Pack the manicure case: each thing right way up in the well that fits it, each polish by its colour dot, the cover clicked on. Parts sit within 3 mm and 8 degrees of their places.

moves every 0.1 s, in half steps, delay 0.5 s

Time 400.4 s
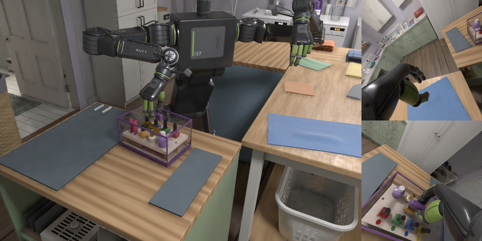C530 R477636496497600499441498419011t515532624i524558625m507559625r490543556l478542551e420575529 L612593533500600499515501599032t515477624i524430625m507430625r490459566l479461560e658586606

R499496502
hold
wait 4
Rt503524491i497489496m498489494
Rt504531486i496485494m498486492
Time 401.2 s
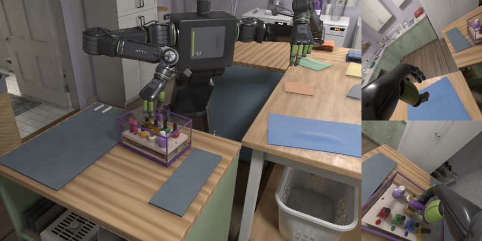C530 R477636496497600499441498419011t515532624i524558625m507559625r490543556l478542551e419576529 L612593533500600499515501599032t515477624i524430625m507430625r490459566l479461560e658586606

R499498502t505532486m499485492
R499500502t505533485i497483493m500484491
Rm499484492
R499500502
R499502502
R499504502
hold
R498504504
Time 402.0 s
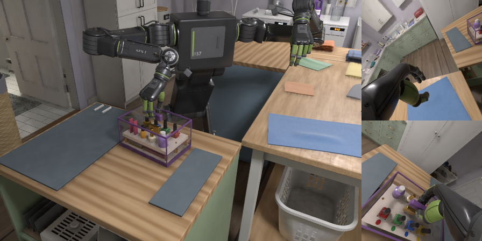C530 R477636496497600499441497419010t515533624i523558625m508558625r490543556l478542551e419576529 L612593533500600499515501599032t515477624i524430625m507430625r490459566l479461560e658586606

R498506504
hold
R499506502
R499508502
